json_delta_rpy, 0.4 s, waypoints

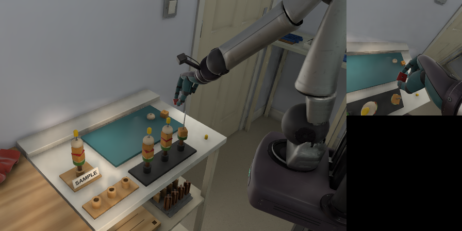R 460 -104 194, 26 18 -95, 58 -82 0, 16, tips 15 24 124, 15 67 125, 7 43 71, -10 40 64, -21 40 57. Camera 158 738 710, 29 -78 -55, -91 -40 9

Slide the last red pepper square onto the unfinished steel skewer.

{"arm": {"position": {"x": -50.1, "y": 8.9, "z": 7.5}, "rotation": {"roll": 0.0, "pitch": 0.2, "yaw": 1.9}, "grip": 0.14, "thumb": {"thumb_x": 0.3, "thumb_y": 1.9, "thumb_z": -0.4}, "index": {"index_x": 0.5, "index_y": -1.5, "index_z": 0.0}, "middle": {"middle_x": 0.0, "middle_y": 0.0, "middle_z": -0.1}, "ring": {"ring_x": -0.1, "ring_y": 0.1, "ring_z": 0.4}, "little": {"little_x": 0.2, "little_y": 0.0, "little_z": -0.2}}}
